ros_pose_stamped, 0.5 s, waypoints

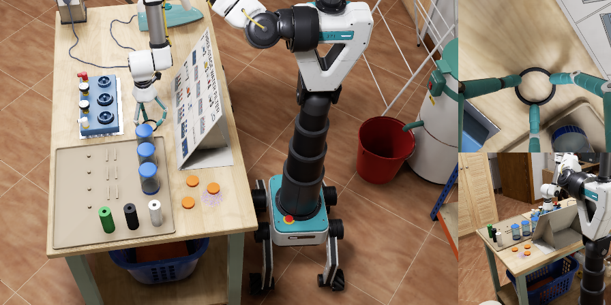R -43 -585 876, 0 0 -100, 89 45 0, 46, tips 0 -27 198, 26 15 198, -27 15 199. Base. Camera 1321 -378 2414, -62 4 -78, 5 100 1
pose: {position: {x: -0.0427, y: -0.5852, z: 0.8761}, orientation: {x: 0.522, y: 0.853, z: -0.001, w: 0.001}}
gripper: {position: 0.0455}
thumb: {thumb_x: 0.0000, thumb_y: -0.0271, thumb_z: 0.1983}
index: {index_x: 0.0259, index_y: 0.0149, index_z: 0.1985}
middle: {middle_x: -0.0265, middle_y: 0.0151, middle_z: 0.1985}
base: {forward: 0.0000, left: 0.0000, turn_left: 0.000}

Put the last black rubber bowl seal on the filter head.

pose: {position: {x: -0.0875, y: -0.5893, z: 0.9194}, orientation: {x: 0.505, y: 0.863, z: 0.000, w: 0.001}}
gripper: {position: 0.0306}
thumb: {thumb_x: 0.0000, thumb_y: -0.0180, thumb_z: 0.1963}
index: {index_x: 0.0144, index_y: 0.0084, index_z: 0.1962}
middle: {middle_x: -0.0145, middle_y: 0.0081, middle_z: 0.1957}
base: {forward: 0.0000, left: -0.0001, turn_left: 0.000}
